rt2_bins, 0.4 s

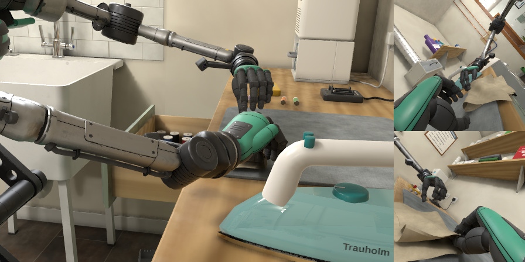R 619 -4 208, 38 65 -65, 33 56 76, 0, tips 16 40 125, 21 53 126, 3 49 126, -12 47 121, -28 49 109. L 585 177 234, 13 -66 -74, -13 73 -67, 38, tips 15 -20 124, 21 -73 125, 4 -73 125, -12 -74 122, -28 -75 109. Camera 607 -720 471, -13 94 -31, 99 15 3

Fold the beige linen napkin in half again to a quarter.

0 128 127 128 128 128 128 254 128 128 128 128 128 128 128 128 128 128 128 128 128 128 128 128 128 128 128 128 128 154 128 128 128 128 128 128 128 128 128 128 128 128 128 128 128
